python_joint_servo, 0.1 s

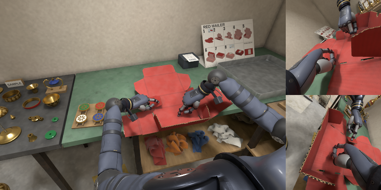R joints 38 14 -35 95 45 -90 -34, 536 -56 863, 9 -18 -98, 28 95 -15, 0, tips 33 78 94, 29 110 122, 5 40 64, -10 38 58, -22 37 55. L joints 31 24 -17 77 82 -64 -60, 616 146 855, 21 -39 -90, -42 79 -44, 0, tips 33 -78 95, 29 -111 121, 5 -41 64, -10 -38 59, -22 -37 54. Torso joints 685. Base. Camera 11 282 1444, 77 -14 -62, -22 -98 -4
right.servo_j([0.668, 0.251, -0.604, 1.653, 0.792, -1.571, -0.600])
right.gripper.move(0.000)
right.move_thumb(0.033, 0.078, 0.094)
right.move_index(0.029, 0.110, 0.122)
right.move_middle(0.005, 0.040, 0.064)
right.move_ring(-0.010, 0.038, 0.058)
right.move_little(-0.022, 0.037, 0.055)
left.servo_j([0.540, 0.418, -0.290, 1.342, 1.424, -1.116, -1.042])
left.gripper.move(0.000)
left.move_thumb(0.033, -0.078, 0.095)
left.move_index(0.029, -0.111, 0.121)
left.move_middle(0.005, -0.041, 0.064)
left.move_ring(-0.010, -0.038, 0.059)
left.move_little(-0.022, -0.037, 0.054)
torso.move(0.685)
base.move(0.000, 0.000, 0.000)

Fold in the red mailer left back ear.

right.servo_j([0.675, 0.244, -0.635, 1.628, 0.760, -1.584, -0.595])
right.move_thumb(0.033, 0.077, 0.095)
right.move_index(0.029, 0.107, 0.123)
right.move_middle(0.005, 0.041, 0.064)
left.servo_j([0.537, 0.412, -0.303, 1.377, 1.401, -1.108, -1.000])
left.move_thumb(0.033, -0.077, 0.095)
left.move_index(0.030, -0.111, 0.121)
